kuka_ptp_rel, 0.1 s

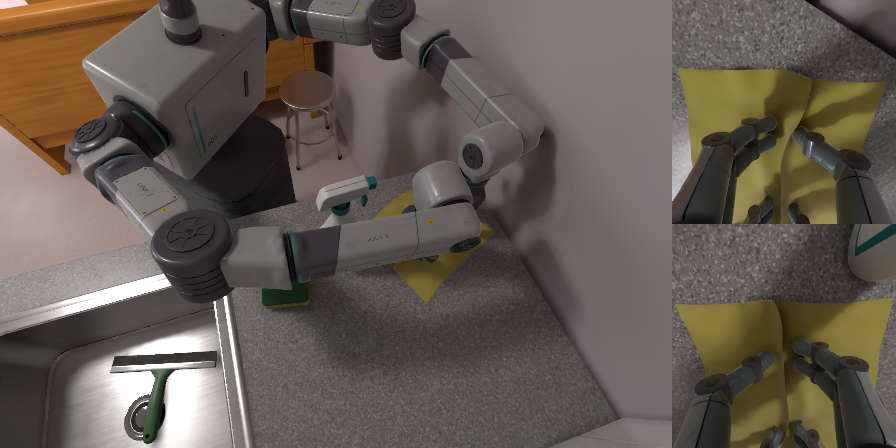R joints 116 22 -105 65 -75 87 62, 666 -85 927, -2 0 -100, -94 35 2, 20, tips 0 -19 145, 12 18 147, -12 18 147. L joints 113 8 -102 44 -76 90 14, 710 32 927, -2 0 -100, 93 -36 -2, 16, tips 0 18 145, 12 -16 146, -12 -15 146. Torso joints 163. Camera 664 -423 1602, -23 41 -88, 88 47 -1

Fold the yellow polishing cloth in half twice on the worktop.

R: PTP_REL {A1 -0.04, A2 -0.12, A3 0.00, A4 -0.31, A5 0.01, A6 0.04, A7 -0.18}
R: GRIP(12.6)
R: SET_thumb({thumb_x 0.0, thumb_y 1.4, thumb_z 0.1})
R: SET_index({index_x 0.0, index_y -1.1, index_z 0.0})
R: SET_middle({middle_x 0.0, middle_y -1.6, middle_z 0.1})
L: PTP_REL {A1 -0.05, A2 -0.24, A3 -0.01, A4 -0.50, A5 0.01, A6 0.06, A7 -0.25}
L: GRIP(9.1)
L: SET_thumb({thumb_x 0.0, thumb_y -2.0, thumb_z -0.4})
L: SET_index({index_x 0.0, index_y 1.4, index_z 0.0})
L: SET_middle({middle_x 0.0, middle_y 1.3, middle_z 0.0})
